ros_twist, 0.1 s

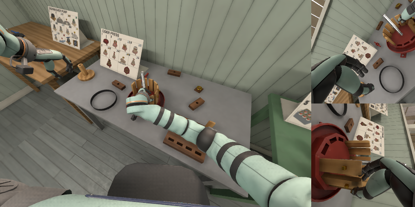R 498 67 176, 43 -50 -75, 84 53 12, 28, tips 13 19 105, 21 59 106, 5 59 106. L 436 386 366, 7 19 -98, -93 37 0, 27, tips 13 -20 104, 20 -59 105, 5 -59 105. Base. Camera 112 8 644, 59 5 -81, 7 -100 0

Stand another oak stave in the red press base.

right_twist: {linear: {x: 0.001, y: 0.000, z: 0.057}, angular: {x: 0.00, y: 0.00, z: 0.00}}
right_gripper: {position: 0.028}
right_thumb: {thumb_x: 0.000, thumb_y: 0.000, thumb_z: 0.000}
right_index: {index_x: 0.000, index_y: 0.000, index_z: 0.000}
right_middle: {middle_x: 0.000, middle_y: 0.000, middle_z: 0.000}
left_twist: {linear: {x: 0.000, y: 0.000, z: 0.000}, angular: {x: 0.00, y: 0.00, z: 0.00}}
left_gripper: {position: 0.026}
left_thumb: {thumb_x: 0.000, thumb_y: 0.000, thumb_z: 0.000}
left_index: {index_x: 0.000, index_y: 0.000, index_z: 0.000}
left_middle: {middle_x: 0.000, middle_y: 0.000, middle_z: 0.000}
cmd_vel: {linear: {x: 0.000, y: 0.000}, angular: {z: 0.00}}
